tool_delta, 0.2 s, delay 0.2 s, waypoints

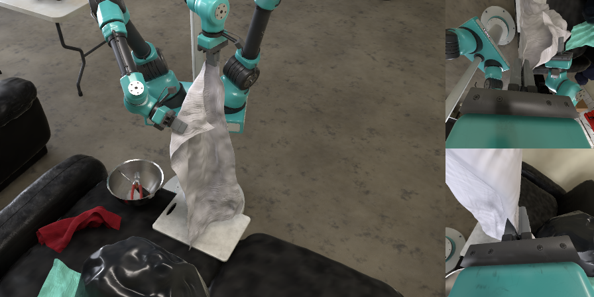R -128 951 1116, 86 38 -32, -8 -54 -84, 3. L -24 750 1229, 0 100 0, -65 0 -76, 2. Camera 2057, 1 69 73, 100 -1 0

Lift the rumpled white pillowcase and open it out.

R510440545496521529497 L500500500500500499498
